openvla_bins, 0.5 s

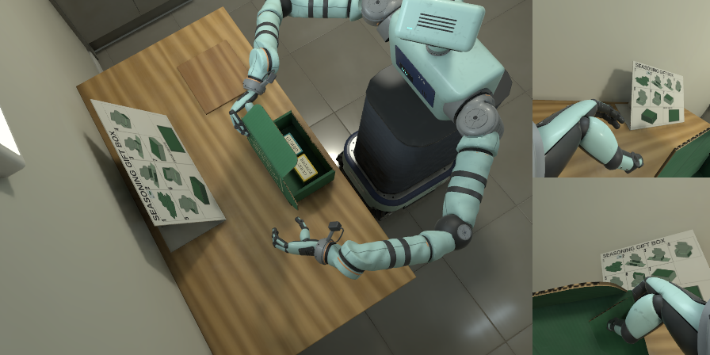R -53 -124 1237, 26 96 14, -96 27 -7, 2, tips 12 24 103, 18 37 104, 3 38 105. L 54 128 1169, -33 -58 74, 89 -46 3, 52, tips 12 -7 105, 18 -72 105, 4 -72 105. Base. Camera 2190, -9 -33 -94

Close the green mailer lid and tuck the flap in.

128 128 128 128 128 128 0 128 128 128 128 128 128 128 128 128 114 113 143 130 128 127 165 128 128 128 128 128 128 128 128 128 128 128 128
